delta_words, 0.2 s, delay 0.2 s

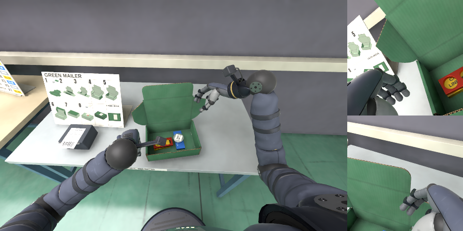R 108 369 394, -57 81 -12, -16 4 99, 45, tips 15 17 125, 23 77 125, 6 77 125, -10 40 66, -21 39 60. L -146 487 262, -2 100 7, 30 8 -95, 42, tips 15 -18 124, 21 -75 126, 4 -76 125, -13 -76 122, -28 -78 110. Base. Head -10 48. Camera 625, 0 74 67, 100 0 0

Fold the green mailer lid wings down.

R right 33 up 53 away 44 tipnear 4 cw 2 tipleft 14 close 1t500499500i500498500m500499500r500500500l500500499 L right 72 down 13 tipaway 1 cw 6 open 1t500500500i500500500m500500500r500500500 B500500500 E500500
